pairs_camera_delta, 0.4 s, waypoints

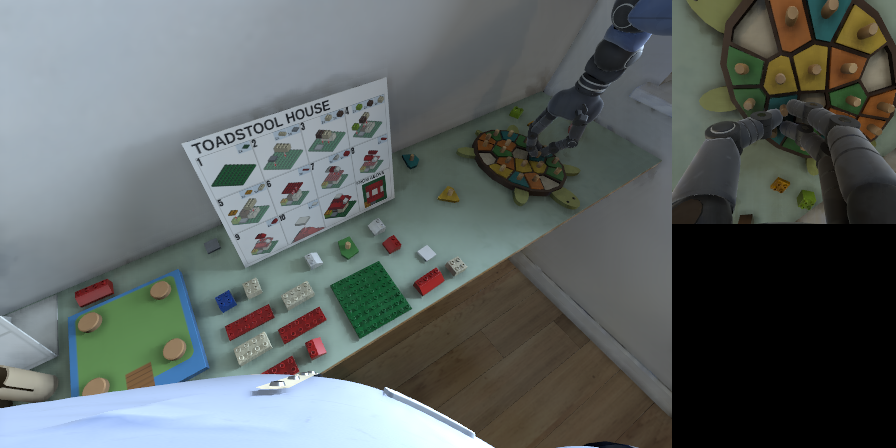R 585 -215 841, -5 58 81, -91 -36 19, 0, tips 0 -13 176, 15 13 179, -15 5 176. Base. Camera 613, -1 -58 -82

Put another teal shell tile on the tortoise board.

position x=+0 y=+0 z=+0 grip=+3 thumb thumb_x=+0 thumb_y=-2 thumb_z=+0 index index_x=+0 index_y=+2 index_z=+0 middle middle_x=+0 middle_y=+2 middle_z=+0 | base forward=+0 left=+0 turn_left=+0.0
